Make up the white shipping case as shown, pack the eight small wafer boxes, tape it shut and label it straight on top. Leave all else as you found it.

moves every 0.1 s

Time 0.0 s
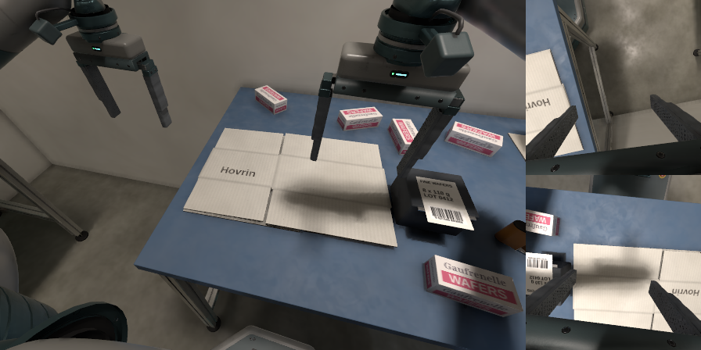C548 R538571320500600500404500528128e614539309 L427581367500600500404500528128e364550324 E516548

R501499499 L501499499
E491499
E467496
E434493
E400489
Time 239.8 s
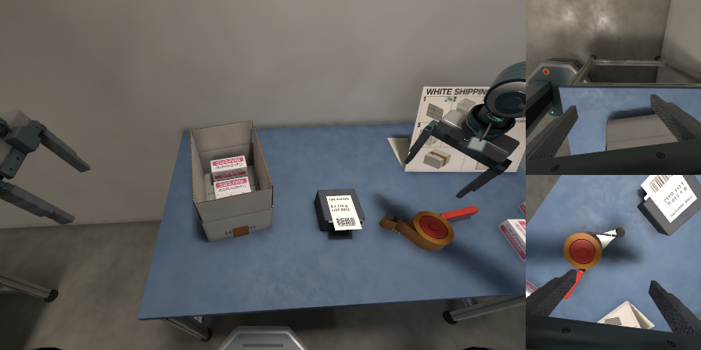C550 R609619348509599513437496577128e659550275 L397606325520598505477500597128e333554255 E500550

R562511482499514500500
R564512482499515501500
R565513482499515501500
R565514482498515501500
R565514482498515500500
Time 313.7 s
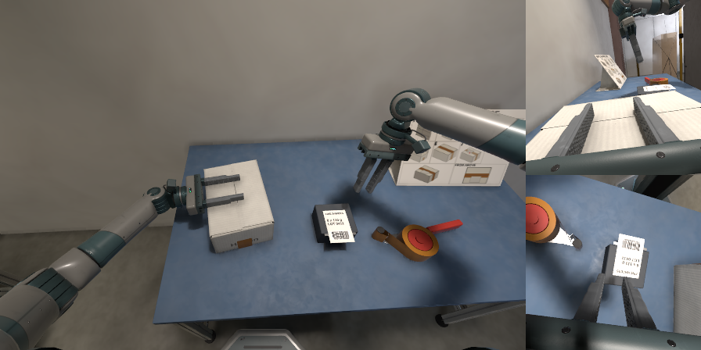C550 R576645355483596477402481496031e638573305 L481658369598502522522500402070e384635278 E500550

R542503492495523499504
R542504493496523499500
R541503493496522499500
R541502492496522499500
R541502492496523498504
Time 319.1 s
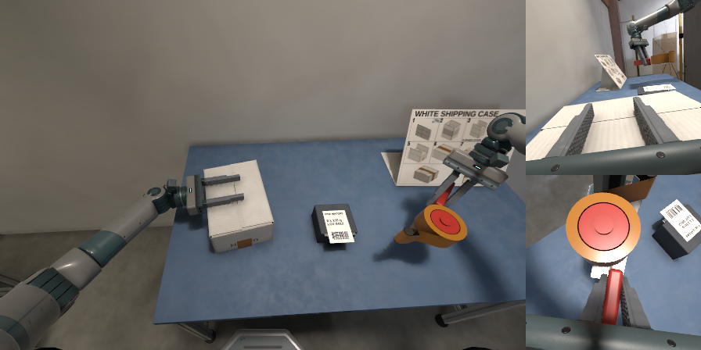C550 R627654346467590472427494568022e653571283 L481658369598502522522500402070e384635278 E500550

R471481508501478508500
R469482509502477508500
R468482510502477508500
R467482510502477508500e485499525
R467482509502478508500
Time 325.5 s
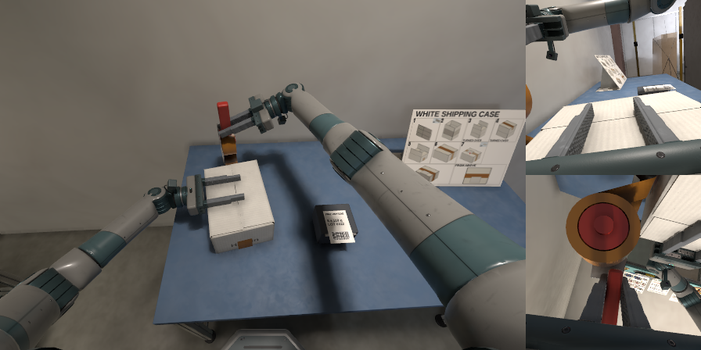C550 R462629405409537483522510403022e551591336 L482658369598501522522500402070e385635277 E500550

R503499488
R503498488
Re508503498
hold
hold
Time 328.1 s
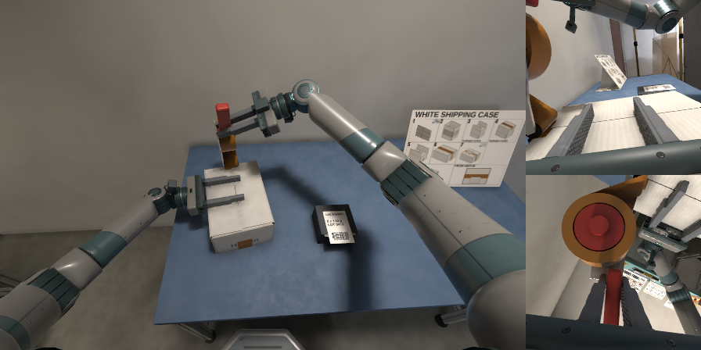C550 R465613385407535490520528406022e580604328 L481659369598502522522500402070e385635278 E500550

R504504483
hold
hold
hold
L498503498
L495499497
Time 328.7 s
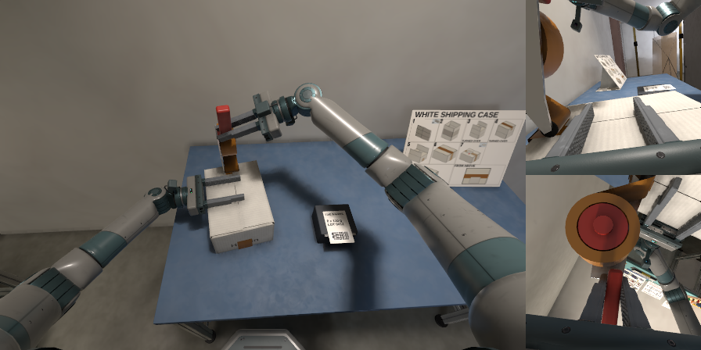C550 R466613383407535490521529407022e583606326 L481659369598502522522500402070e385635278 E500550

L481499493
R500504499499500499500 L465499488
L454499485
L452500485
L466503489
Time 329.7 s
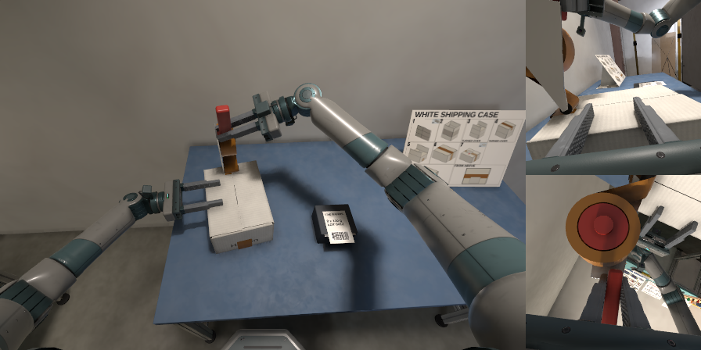C550 R466613382407535490521529407022e583606326 L464659364598502522522500402070e376632271 E500550

R504505490501500500500e509503497
R506505481503500500500
R508505473505500501500
R509505468506500501500
R510506461508500501500
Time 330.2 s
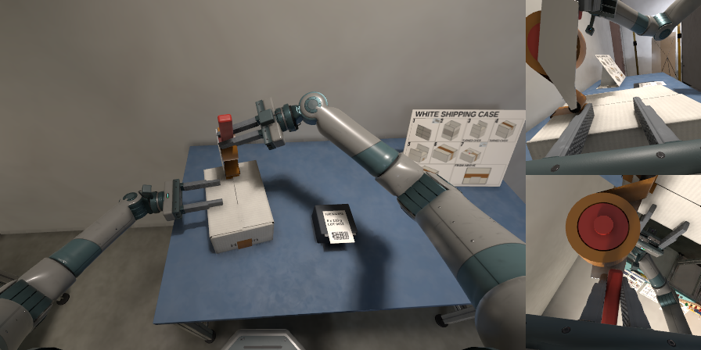C550 R468613374406534493520537409022e590608322 L464658364598502522522500402070e375632271 E500550

R512506453509499502500
R513506447510499502500
R514507444510499502500e535515469
R513508444510499502500
R512509445510499502500
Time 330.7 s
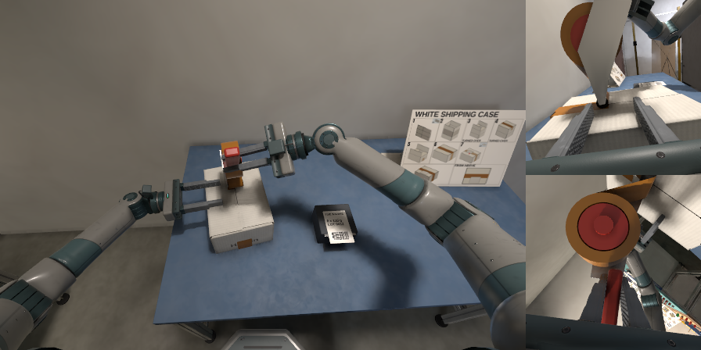C550 R473615353405531499518552417022e605616310 L464658364598502522522500402070e375632271 E500550

R512509446510499502500
R512510447510499502500
R512510447509499502500
R512511447509499502500
R511511447508499502500
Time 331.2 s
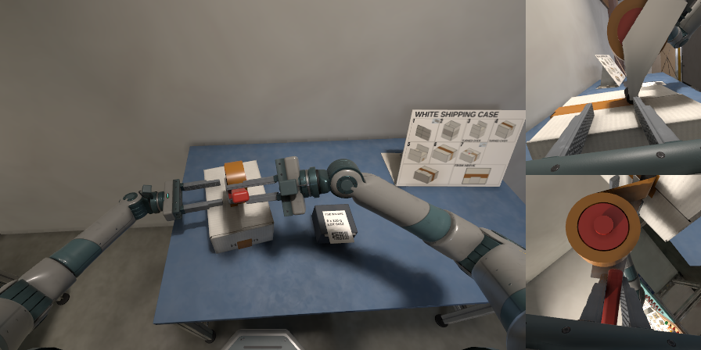C550 R478619331404527504516566427022e616621295 L464658364598502522522500402070e376632271 E500550

R511512448508499502500
R511512449508500501500
R510512449508500501500
R509512450508500501500
R508510453507499502500
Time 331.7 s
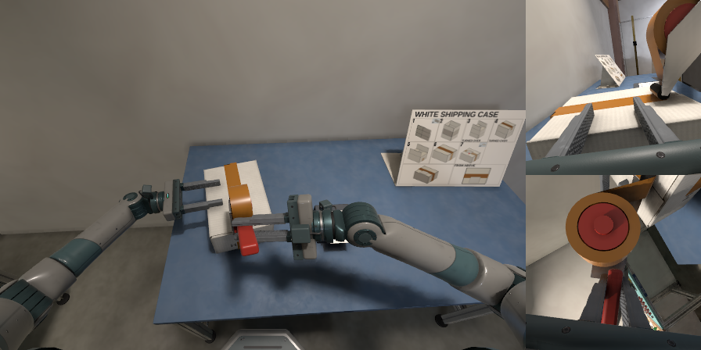C550 R483623313403524508513576437022e625626278 L464658364598502522522500402070e376632271 E500550

R506507466504499501500
hold
hold
hold
hold
R502505489502500500500
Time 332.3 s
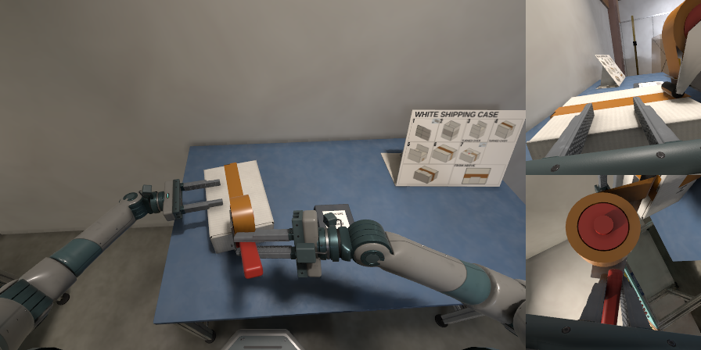C550 R484625304403522508513580441022e628627271 L464658364598502522522500402070e376632271 E500550

R504510480506500501500
R507516472511500502500
R508519470513500503500
R507521470515500503500 L500507499
R506523471515500503500
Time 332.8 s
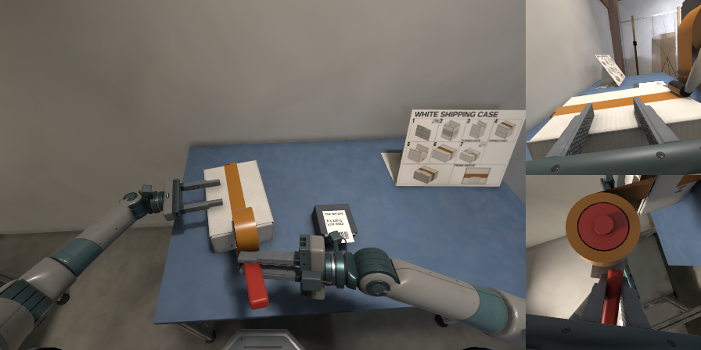C550 R486631295402516512509589456022e633627260 L464658364598502522522500402070e376632272 E500550

R506527474516499503500
R505531477518499503500
R505534481520500504500
R504535484519500504500
R503531488515500503500
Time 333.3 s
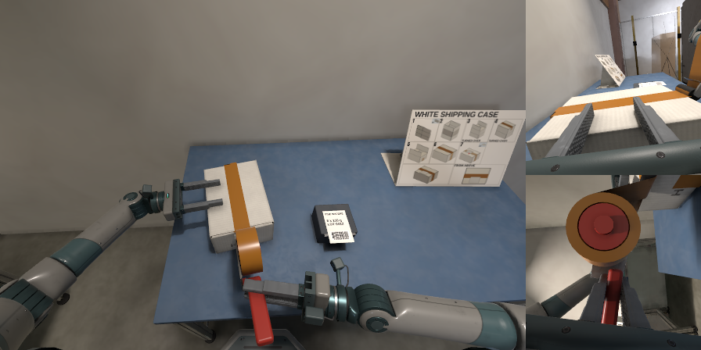C550 R489644285401507515503598479022e637623260 L464658364598502522522500402070e376632272 E500550

R502525493510499501500
R500515496506499500500
R500507498
hold
hold
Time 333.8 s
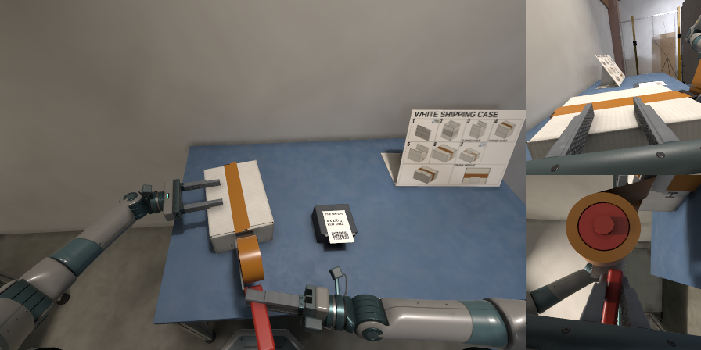C550 R489651283401505515503599488022e636622264 L464658364598502522522500402070e376632272 E500550

hold
hold
hold
R498499501
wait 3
R500499501502500501500
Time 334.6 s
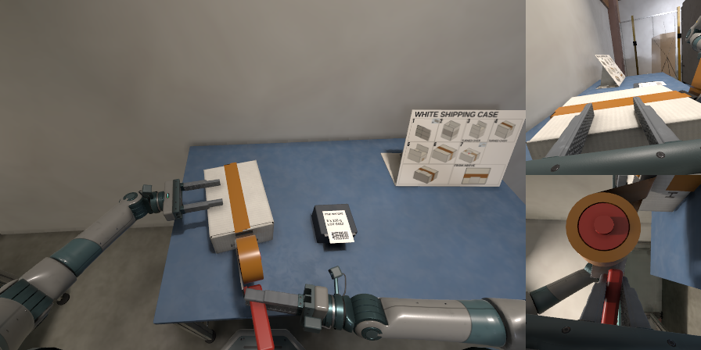C550 R489651284401505515503599487022e636622264 L464658364598502522522500402070e376632272 E500550

hold
hold
R499500502
R498502504
hold
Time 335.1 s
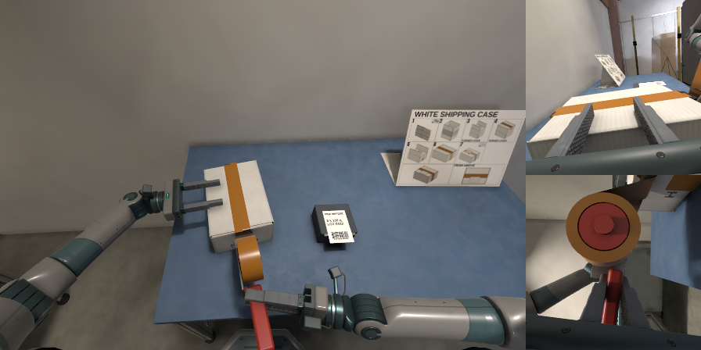C550 R489652284401505515503599487022e635622265 L464658364598502522522500402070e376632272 E500550

hold
R499499504
hold
hold
R499505503
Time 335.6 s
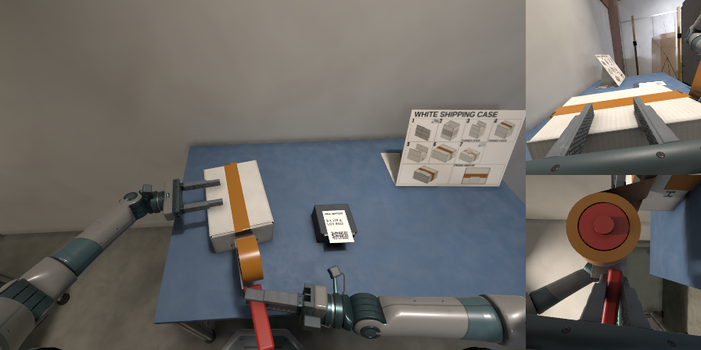C550 R489652284401505514503599487022e635622266 L464658365598502522522500402070e376632272 E500550

R499512503
R499518503
R499521503
R500522503e493505507
R500522503
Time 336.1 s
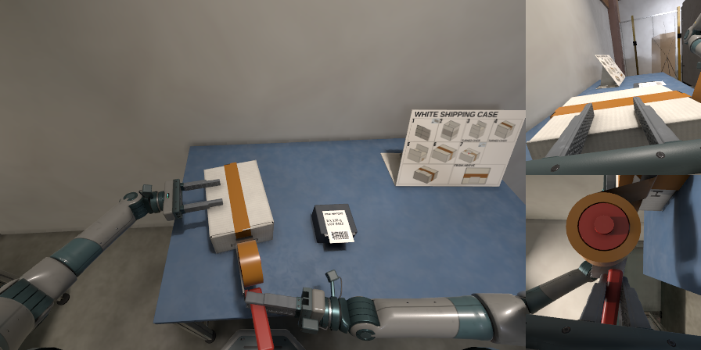C550 R489660284401504514502599487022e633623268 L464658365598502522522500402070e376632272 E500550

R500516503
hold
hold
hold
hold
R498490507496501499500
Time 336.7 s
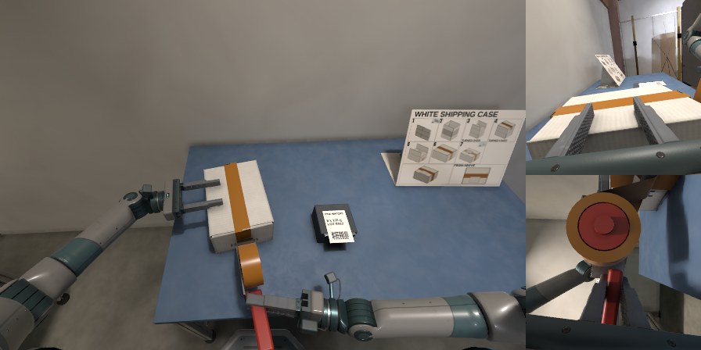C550 R489663284401505514503599487022e632624269 L464658365598502522522500402070e376632272 E500550

R497481511490501497500
R496472515485501496500
R496469516484501497500
R496469517484501497500
R495470518485501497500
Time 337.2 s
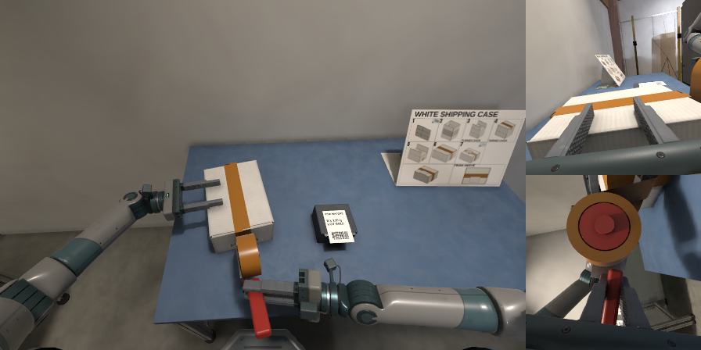C550 R488653289402515512509592462022e634622268 L464658364598502522522500402070e376632272 E500550

R495471519485501497500e497508489
R495471519485501497500
R496473520485501498500
R495476520485501498500
R495478521485501497500e489505513
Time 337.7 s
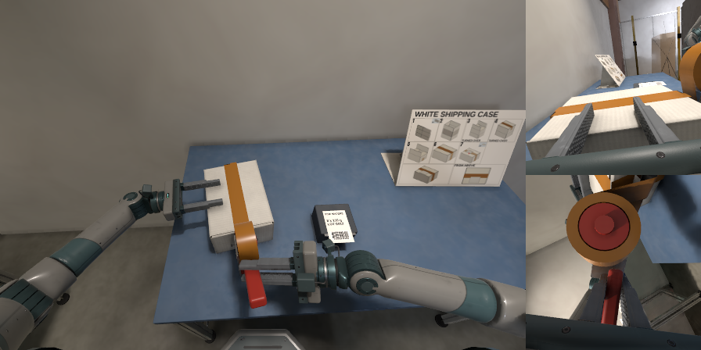C550 R486644296403522508514580442022e633624267 L464658364598502522522500402070e376632272 E500550

R494478522485501497500
R495479522485500497500
R495481521485500497500
R495483522485500497500
R494484521486501497500
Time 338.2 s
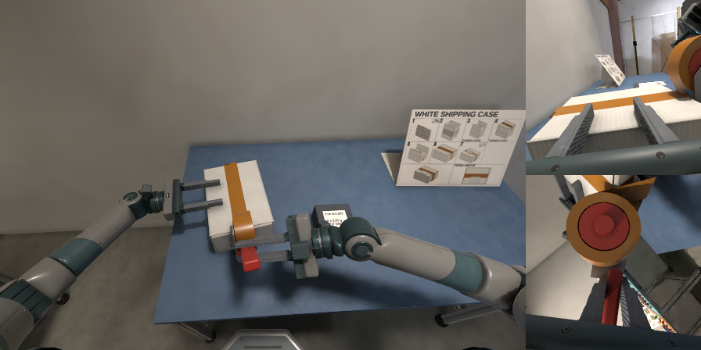C550 R484635305405530500519560422022e628624277 L464658364598502522522500402070e376632272 E500550

R496488516491501498500
R497493510
R499497506501501501500
hold
hold
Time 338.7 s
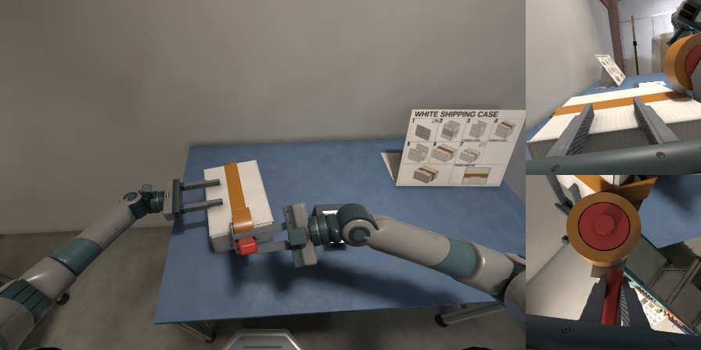C550 R483633308405531497520552417022e626622282 L464658364598502522522500402070e375632272 E500550

hold
hold
R503490498498501500500
R506480496493501498500
R510469498490501497500
R512463505489500498500
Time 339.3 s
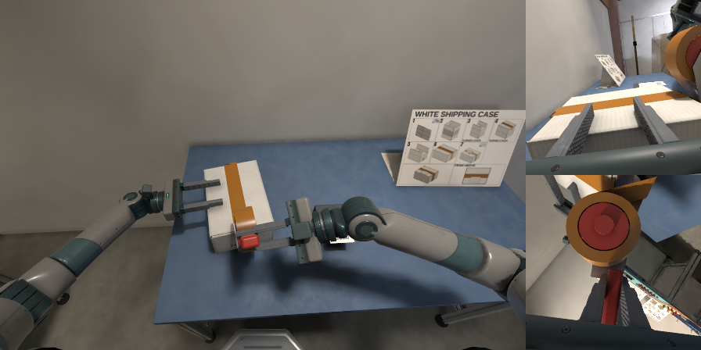C550 R485627308406534496520545413022e627620284 L464658364598502522522500402070e376632271 E500550

R515461512491500499500
R517461516492500499500
R519462518492500499500
R520464519493500499500
R515474514
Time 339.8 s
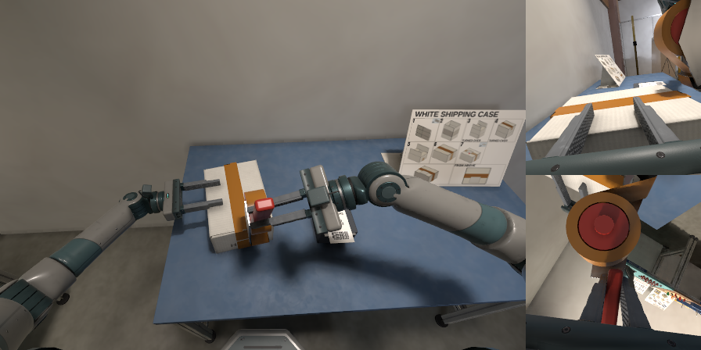C550 R493612315407535491521532408022e632609291 L464658364598502522522500402070e375632271 E500550

R508485507498500500500
hold
hold
hold
R518500503495502495500 L500493499499500502492
R536500505489504490500 L499481501499500503486
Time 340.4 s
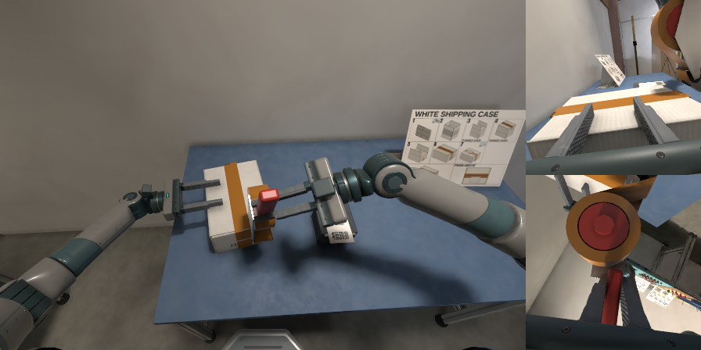C550 R495610316407536491521530407022e634606292 L464658364597503522522500402063e375632271 E500550

R550500508485506486500 L498471504499500506500
R553499507483507486500 L496468508499500508493
R552499508483507486500 L492474512498500511500e477467519
R551500511483507485500 L488480518497500513495
R550501513483507485500 L485484525497500514500
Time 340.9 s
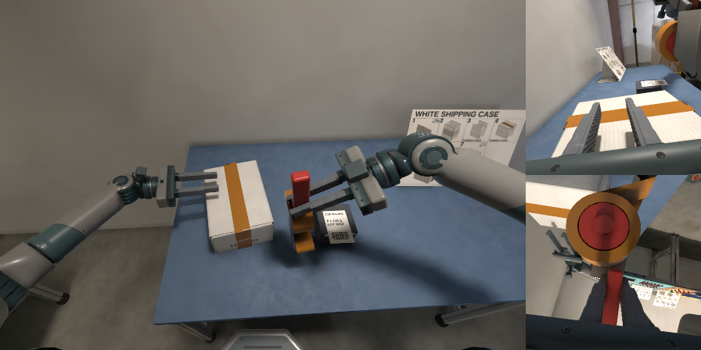C550 R516610319415552488515502401022e645591286 L462648368596515522522500402044e366621275 E500550

R550502515483507485500 L482487530497500514493
R550504516483507485500 L481489534497500515500
R550505518483507485500 L481490535497500515494
R549506520483507485500 L482493536496500515500
R548507522483507485500 L483497535496500515494
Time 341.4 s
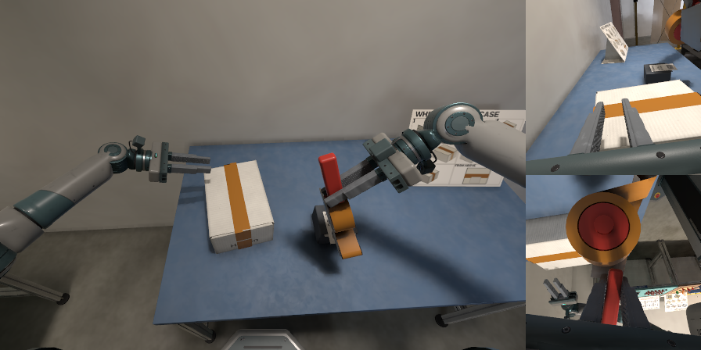C550 R534612326425564483504478403022e650582284 L455644380592534520522500402031e364608288 E500550

R547507523483507485500 L484500534497500515500
R548507523483507485500 L485502532497500516494
R547507521483507485500 L485503532497499516500
R546507520483508485500 L485503533497499516493
R540507517485511485500 L486503533497499516500
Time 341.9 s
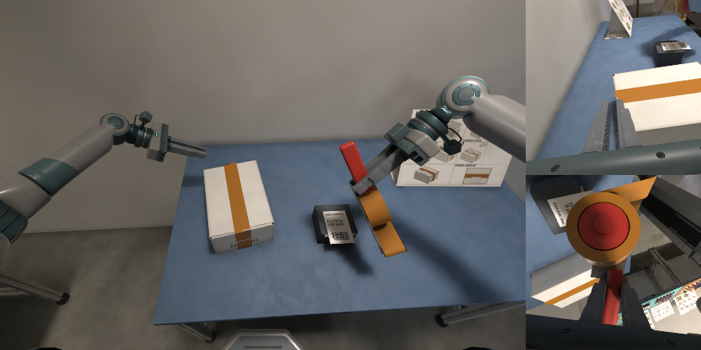C550 R556615336438573471486454413022e649578288 L448645395581555518522499402012e368599302 E500550

R535507514487514486500 L487503534497500516496
R530507512489516486500 L487504534497500516500
R529507511489516487500 L487504534497500516494
R528507510489516487500e499491506 L487504534497500516500
R528508511489517487500 L487504532497500515500
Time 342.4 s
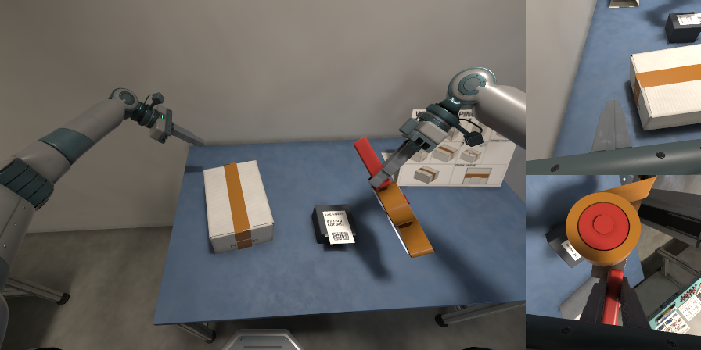C550 R568619341446578470461445426022e649575289 L443647409569571515522499402000e380590317 E500550

R528509511489517486500 L490502523498499511500
R528510510489517486500
R528511510489517486500
R528511509489517486500
R528512508489517486500 L499499498
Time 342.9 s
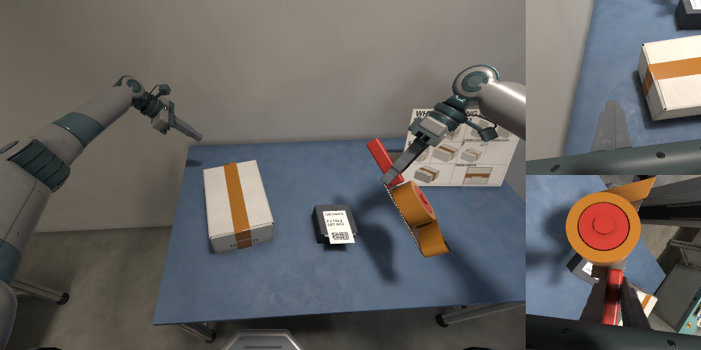C550 R580623346453583470435445448022e649572290 L440647416560579513523499403000e386585322 E500550

R528512508489517487500
R528513508489517487500
R528513507489517486500
R527513505489517486500
R527512503489517486500
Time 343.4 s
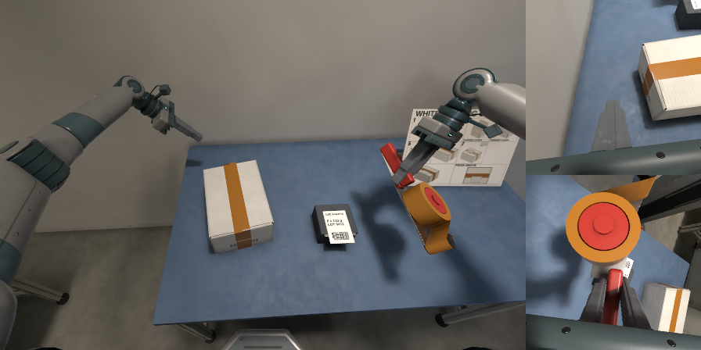C550 R593630350462586467414453477022e647572292 L440647416560579514523500403000e386586322 E500550

R527513501489518486500
R528513500489518487500
R527514499491519488500e498499504
R527514498493520490500 Le506496504
R526515496495521491500
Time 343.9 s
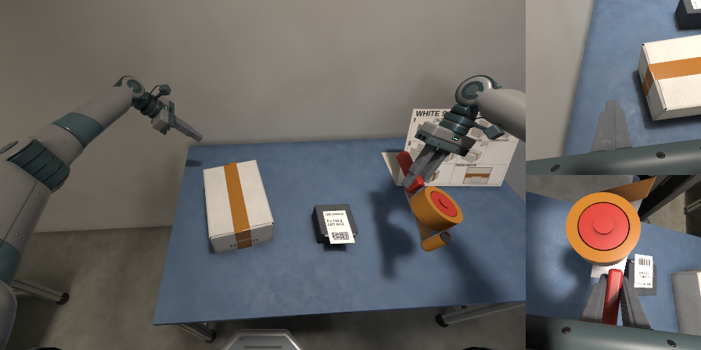C550 R604636351468588464406468507022e647571292 L440647416560579514523500403000e386586322 E500550

R526515494496522491500
R526517493496522491500
R526516493496522492500
R526517493496522492500
R525517492496522492500
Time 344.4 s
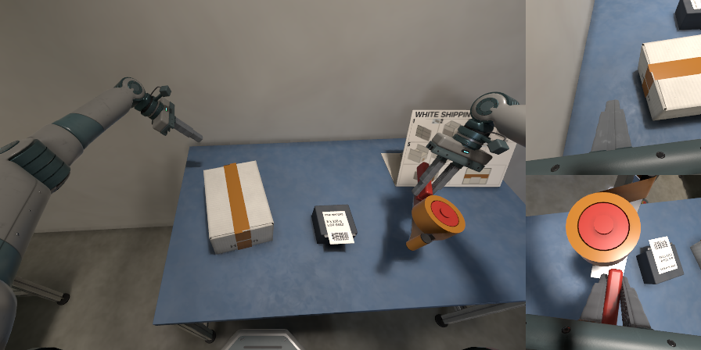C550 R615645349468590471410480538022e651572285 L440648416560579514523500403000e386586323 E500550

R524519492496522492500
R524519492496522492500
R524520492495522492500
R525520492495522493500
R525521491496523495500
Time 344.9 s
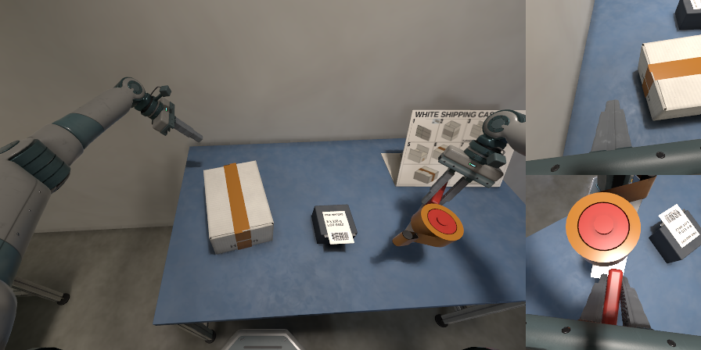C550 R625654346470592476425492566022e654573279 L440648416560579514523500403000e386585323 E500550

R525523490497523497500
R526523489498524498500
R526524489498523499500
R525524491498523499500
R521525493497523499500
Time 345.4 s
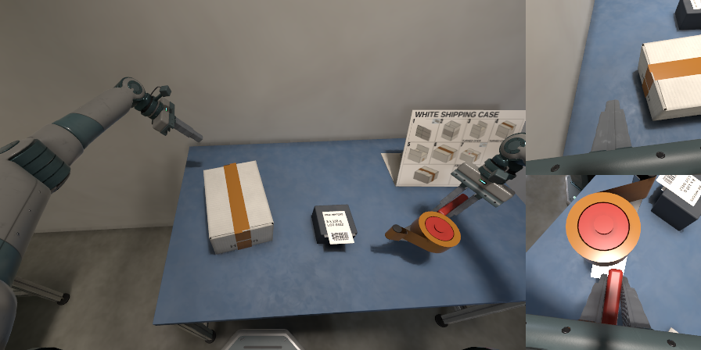C550 R636665343466593485452497588022e657574272 L440648416560579514523500403000e386586323 E500550

R515527494497523499500
R510531495498521500500
R505541496499514500500
R501547497e490524515
R499537498
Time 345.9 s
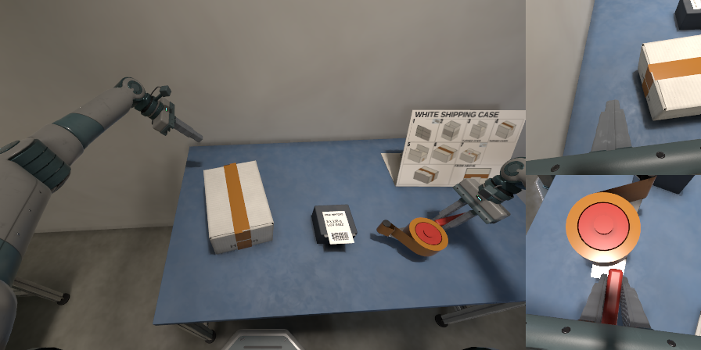C550 R641681342464593492476499597022e656580271 L440648416560579514523500403000e386586323 E500550

R499520499
hold
R499498498
R498497498499500501500
hold
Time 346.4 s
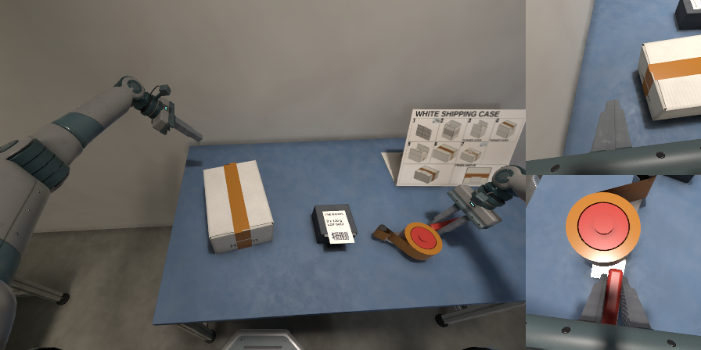C550 R641686341465593492476499597022e655581272 L440647416560579514523500403000e386585323 E500550

hold
R499497499499500501500
hold
R499497499499500501500
hold
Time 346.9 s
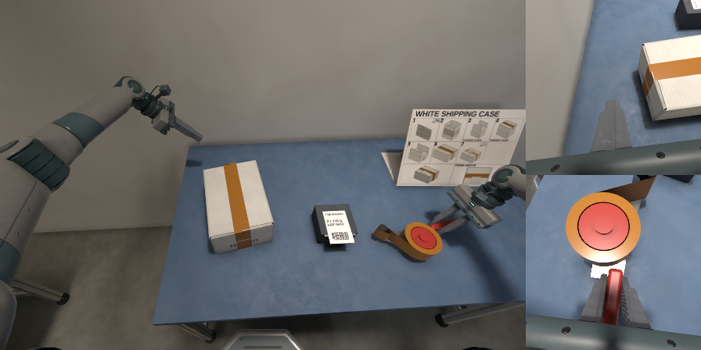C550 R641686341464593491476500597022e655582273 L440648416560579514523500403000e386585323 E500550

hold
hold
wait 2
R498496497 L497499498
hold
hold
